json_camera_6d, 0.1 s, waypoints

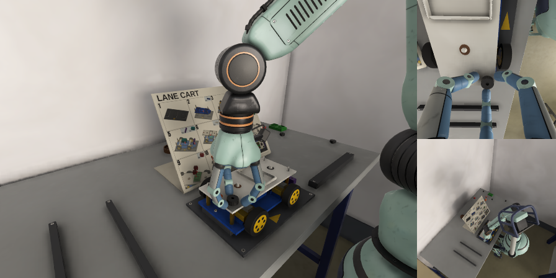R 50 120 424, 1 93 37, 18 36 -91, 33, tips 0 -24 146, 21 12 147, -21 12 146. Base. Camera 360, 0 -93 -37
{"arm": {"position": [0.050, 0.120, 0.424], "rotation": [0.983, -0.074, 0.169, 0.184, 0.360, -0.915], "gripper": 0.033, "thumb": [0.000, -0.024, 0.146], "index": [0.021, 0.012, 0.147], "middle": [-0.021, 0.012, 0.146]}, "base": [0.000, 0.000, 0.000]}

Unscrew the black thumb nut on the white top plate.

{"arm": {"position": [0.052, 0.120, 0.423], "rotation": [0.994, 0.032, -0.101, -0.105, 0.365, -0.925], "gripper": 0.032, "thumb": [0.000, -0.024, 0.146], "index": [0.022, 0.012, 0.147], "middle": [-0.021, 0.012, 0.146]}, "base": [0.000, 0.000, 0.000]}
